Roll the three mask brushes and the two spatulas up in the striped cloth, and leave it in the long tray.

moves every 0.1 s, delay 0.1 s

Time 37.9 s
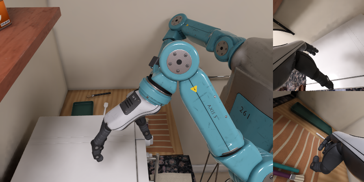C536 R500681455499600498403500524012t518528607i518566608m507544574e557595503 L496595331500600500592500538096t515512623i521394624m504394625e563597312

R466494531500517500500
R466495531500516501500
R466496531500516501500
R465495531500517501500
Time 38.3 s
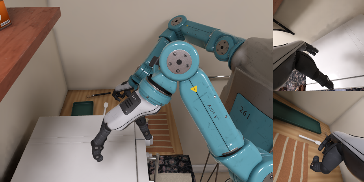C536 R485679468499600498412500547012t518528607i518566608m507544574e556596502 L496595331500600500592500538096t515512623i521394624m504394625e563597312

R464495531499517501500
R464495531499517501500
R465495530500517501500
R466494529500517501500
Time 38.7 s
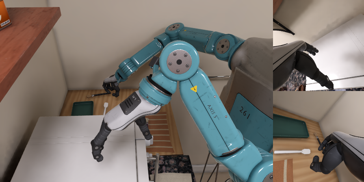C536 R470677482498600497426501568012t518528607i518566608m507544574e552604499 L496595331500600500592500538096t515512623i521394624m504394625e563597312

R467494528500516501500
R471494525501514501500
R475495519501512501500
R481497514501509501500
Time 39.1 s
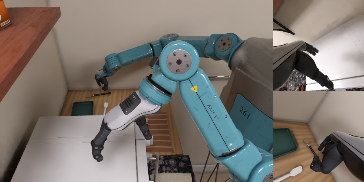C536 R457675493497600496443501582012t518528607i518566608m507544574e545612491 L496595331500600500592500539096t515512623i521394624m504394625e563597312

R487499511501506501500
R493499506501503501500
hold
R500500500
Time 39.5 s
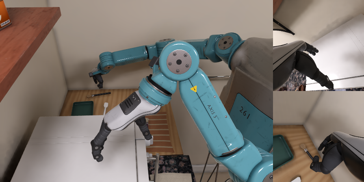C536 R452674496496600497450501586012t518528607i518566608m507544574e540615485 L496595331500600500592500538096t515512623i521394624m504394625e563597312

hold
R501501501 L500501500
R502507502e502509501 L500506500e499508503
R501516501e502523499 L499514500e498517503
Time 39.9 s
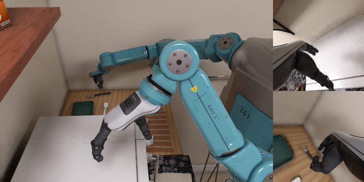C536 R453674497495600497450500586012t518528607i518566608m507544574e540615485 L496595331500600500592500539096t515512623i521394624m504394625e563597312

R500523500e502534496 L499522500e497521497
R499525500e501536495 L499525499e498520490
R500524500e501535494 L500524499e498518487
R500520500e501533495 L501519500e498515489
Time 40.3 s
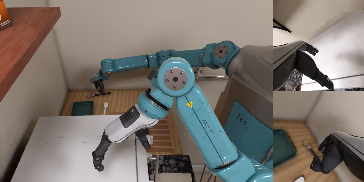C536 R453684497496600497450500586012t518528607i518566608m507544574e541627484 L496605331500600500592500539096t515512623i521394624m504394625e563605311

R500512500e501530497 L501511501e497510493
R500504500e501519497 Le498503496
Re501507497
L501498500
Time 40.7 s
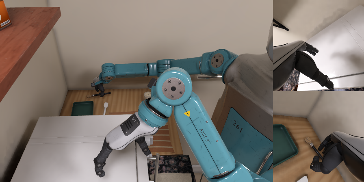C536 R453688497495600497450500586012t518528607i518566608m507544574e541639482 L496609331500600500592500539096t515512623i521394624m504394625e562610308

hold
hold
R499501501 L499501500
R499502503
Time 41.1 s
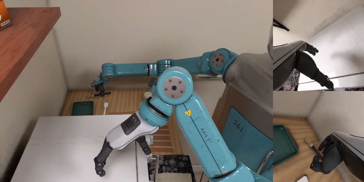C536 R453688497495600497450500586012t518528607i518566608m507544574e541639482 L496609331500600500592500539096t515512623i521394624m504394625e562609307

R498503504
R498504504501501500500
R497504503
R497504504
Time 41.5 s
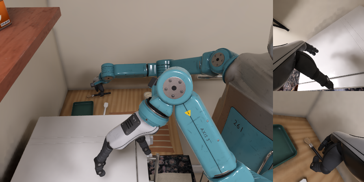C536 R452690499496600498450499587012t518528607i518566608m507544574e541639481 L496609331500600500592500539096t515512623i521394624m504394625e562609307

R497503504
R498503504501500500500
R498503503
R498504504501501500500
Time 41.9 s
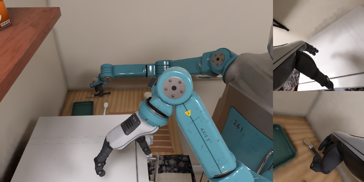C536 R451691500496600499450499587012t518528607i518566608m507544574e539639479 L496609331500600500592500538096t515512623i521394624m504394625e562609307

R497504504
R497503504
R498503503501500501500
R498504503
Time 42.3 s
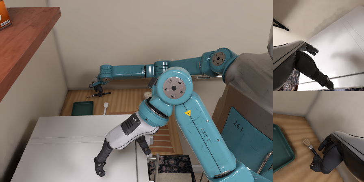C536 R450692502496600500451498587012t518528607i518566608m507544574e538639478 L496609331500600500592500538096t515512623i521394624m504394625e562609307

R498505503
R498504504
R498504504501501500500
R499505503
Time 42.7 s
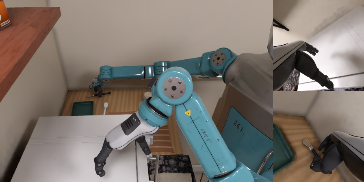C536 R449694503495600500451497587012t518528607i518566608m507544574e537639477 L496609331500600500592500538096t515512623i521394624m504394625e562609307

R499505502
R499505501
R500506501
R500506501
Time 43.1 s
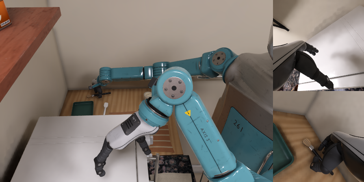C536 R449696504495600501452497588012t518528607i518566608m507544574e536639475 L496609331500600500592500538096t515512623i521394624m504394625e562609307

R500505501
hold
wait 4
R500501500
R500502500
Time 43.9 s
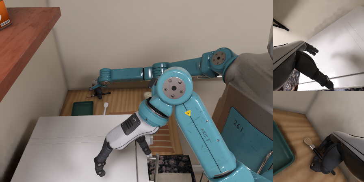C536 R449698504495600501452497588012t518528607i518566608m507544574e536640474 L496609331500600500592500538096t515512623i521394624m504394625e562609307

hold
R499501500
R500502500
R500502500t499500500
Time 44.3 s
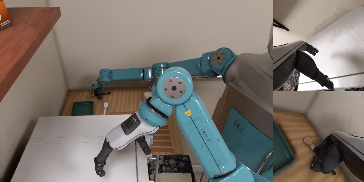C536 R449699504495600501452497588012t518528607i518566608m507544574e535640474 L496609331500600500592500538096t515512623i521394624m504394625e562609307

hold
R500502500t499500500
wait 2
Rt500505500i500495499
hold
Ri500495500
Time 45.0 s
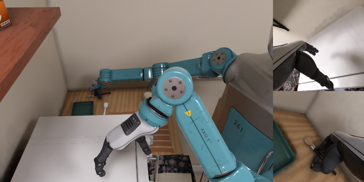C536 R449699504495600501452497588010t517529606i518565608m507544574e535640474 L496609331500600500592500538096t515512623i521394624m504394625e562609307

Ri500495500
Ri500495500
Rt500501500i500495500
Rt500503500i500495500
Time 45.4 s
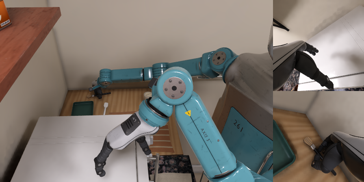C536 R449699504495600501452497588003t517533606i518558608m507544574e535640474 L496609331500600500592500538096t515512623i521394624m504394625e562609307

Rt500499500i500499500
Rt500501499i500499499m500500499
Rt501502499i501498498m500500497
hold
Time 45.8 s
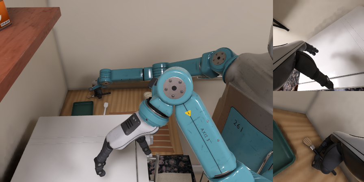C536 R449699504495600501452496588002t517533606i519556608m507544574e535640474 L496609331500600500592500538096t515512623i521394624m504394625e562609307

Rt501503499i501497499m500500497
Rm500500497
Rm500500497
Ri500496499m500500497
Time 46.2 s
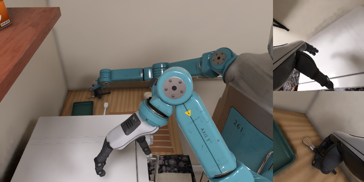C536 R449699504495600501452497588000t518535605i519556607m507544570e535640474 L496609331500600500592500538096t515512623i521394624m504394625e562609307

hold
Rm500500497
R500500500
R500498500
R500496500
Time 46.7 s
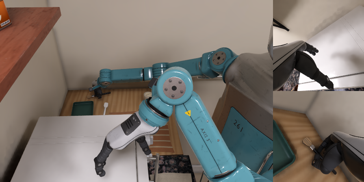C536 R449699504495600501452497588000t518535606i519555608m507544566e535640474 L496609331500600500592500538096t515512623i521394624m504394625e562609307

R500492500t500504499m500501499
R501490499
R501490497
R501491496
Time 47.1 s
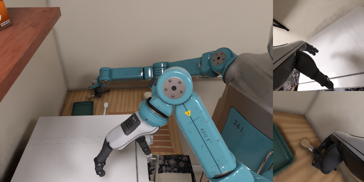C536 R449696504495600501452496588000t518535606i519555608m507545565e536640475 L496609331500600500592500539096t515512623i521394624m504394625e562609307

R501490495
R502490494
R503491494
R503493495
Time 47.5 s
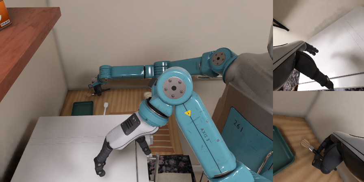C536 R449692502495600501452496588000t518535606i519555608m507545565e537639477 L496609331500600500592500538096t515512623i521394624m504394625e562609307

R501496497
hold
hold
hold
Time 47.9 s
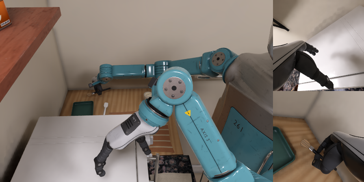C536 R450690501495600501452496588000t518535606i519555608m507545565e538639478 L496609331500600500592500538096t515512623i521394624m504394625e562609307

R501498500 L500498500
R501491500e501497496 L501491500e501493503
R500482501e501492491 L501482501e502485507
R500477500e500487489 L501476501e502481510
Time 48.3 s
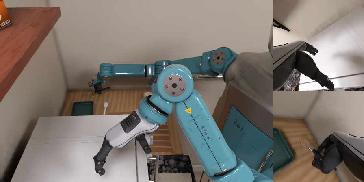C536 R450687501495600501452497588000t518535606i519555608m507545565e538639478 L496606331500600500592500538096t515512623i521394624m504394625e562608308

R501476500e500486490 L500476500e502481511
R500478500e500486490 L499478499e502482511
R500484500e499487488 L499484499e502487510
R500492499e499491488 Le502494508
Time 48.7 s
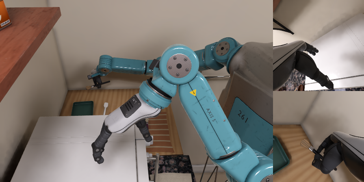C536 R450677501495600501452497588000t518535606i519555608m507545565e538633474 L496596331500600500592500538096t515512623i521394624m504394625e563600312

Re499497493
hold
L499500500
hold
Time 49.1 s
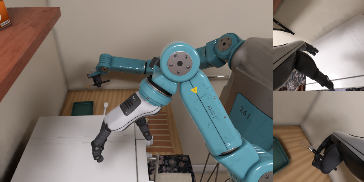C536 R450676501495600501452497588000t518535606i519555608m507545565e538631470 L496596331500600500592500539096t515512623i521394624m504394625e563599314

hold
R503500498500498500500
R506500494500496499500
R511500489500494499500
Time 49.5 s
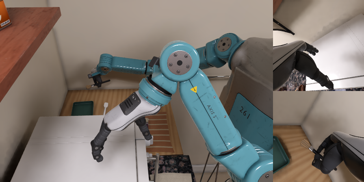C536 R451676500495600501450497587000t518535606i519555608m507545565e539631471 L496595331500600500592500538096t515512623i521394624m504394625e563598314

R515500484499492499500
R519501479499489499500
R522501476499487499500
R525501474499486499500
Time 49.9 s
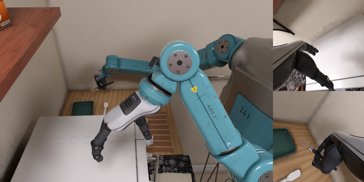C536 R458676493496600500439498579000t518535606i519555608m507545565e546637475 L496595331500600500592500538096t515512623i521394624m504394625e563598314

R527500472499486498500
R528500472499487498500
R528501474499488498500
R527503474499487499500
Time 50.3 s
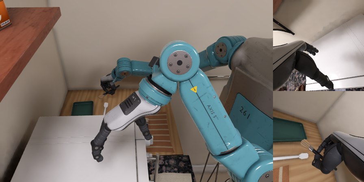C536 R469676481498600499425499566000t518535606i519555608m507545565e558642480 L496595331500600500592500538096t515512623i521394624m504394625e563598314

R526505473499487499500
R525506473499487499500
R526506472500488500500
R527506471500488500500
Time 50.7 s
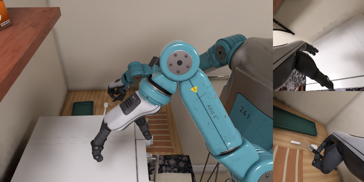C536 R481679469499600498414500550000t518535606i519555608m507545565e569645483 L496595331500600500592500538096t515512623i521394624m504394625e563598314

R527506471500488499500
R527507471499488499500e519501505
R527507471499488500500
R528506472500488500500
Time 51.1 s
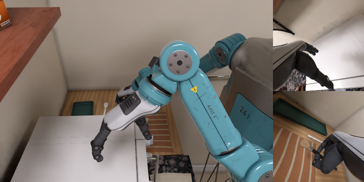C536 R492681457499600498406500534000t518535606i519555608m507545565e578647484 L496595331500600500592500538096t515512623i521394624m504394625e563598314

R529506473500488500500
R529506473500488499500
R527505473499489499500
R527505473499488500500
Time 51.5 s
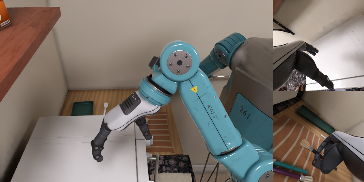C536 R504684445500600498402500517000t518535606i519555608m507545565e586647485 L496595331500600500592500538096t515512623i521394624m504394625e563598314

R528507473500488500500
R524507477500489499500
R519507482500490499500
R515510486500493500500e508498502
